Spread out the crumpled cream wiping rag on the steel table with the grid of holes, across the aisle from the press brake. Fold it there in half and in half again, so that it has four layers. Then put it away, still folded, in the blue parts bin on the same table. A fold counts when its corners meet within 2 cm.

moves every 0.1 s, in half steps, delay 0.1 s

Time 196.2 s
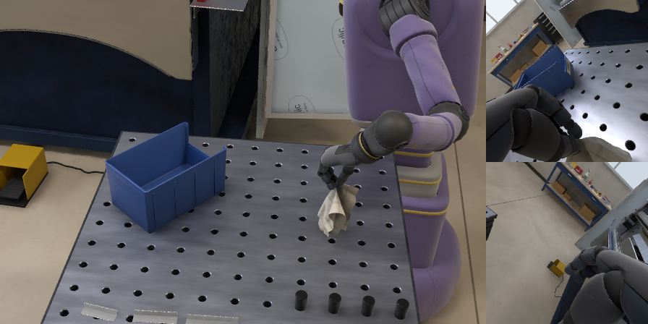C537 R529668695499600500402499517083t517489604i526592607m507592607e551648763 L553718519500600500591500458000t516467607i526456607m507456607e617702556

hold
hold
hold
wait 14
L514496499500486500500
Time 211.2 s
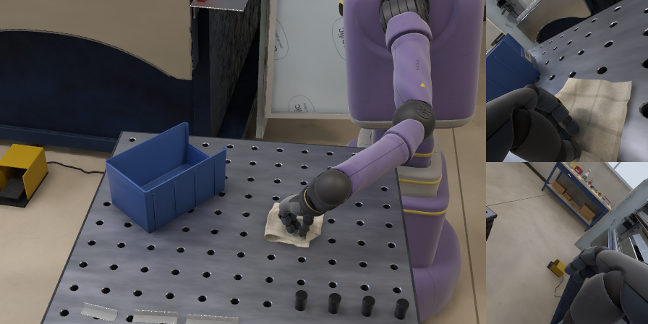C537 R530668695499600500402499517083t517489604i526592607m507592607e551648763 L536752520504600496570495429006t517471606i526450606m507450606e598700554

L504502501t500514500i500481501m500481501
L504500501t500523500i500471500m500470500
L510500498i500467498m500470499
L517500493500500500500t500516499i500473497m500475497
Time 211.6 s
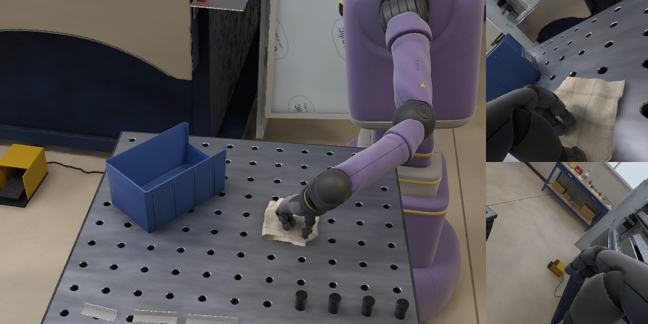C537 R529668695499600500401499517083t517489604i526592607m507592607e551648763 L536752519504600496570495429035t517483606i526432606m507432606e598700554

L521498489502500501500t500514499i500482497m500483497
L521496489503500503500t500511499m500492499
L518496489505500504500i500500501m500502501
L514496491506500505500t500494500i500508503m500507503
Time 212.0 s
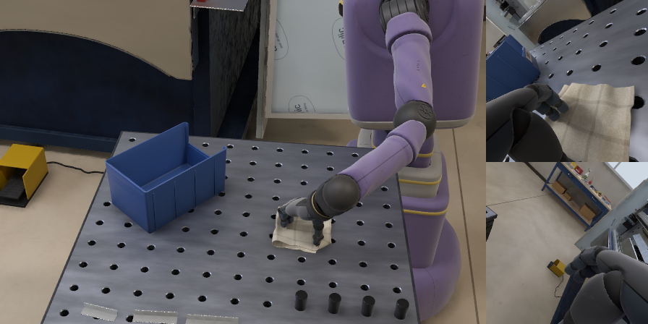C537 R529668695499600500402499517083t517489604i526592607m507592607e551648763 L540752517502600498570497429072t517498605i526411603m507411603e598700554

L510496495506500505500t500489500i500510503m500509503
L506498500503500505500i500508502
L504498501503500503500
Lt500495500i500504500m500502500
